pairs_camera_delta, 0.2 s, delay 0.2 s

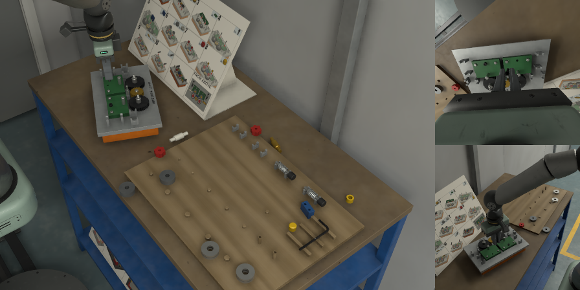R -296 -194 1492, 0 72 70, -21 -68 70, 9. Base. Camera 1040, 0 -71 -71

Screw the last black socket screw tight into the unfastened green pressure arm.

position x=-13 y=+1 z=+36 rotation rx=+0.2 ry=-8.1 rz=-7.7 grip=-9
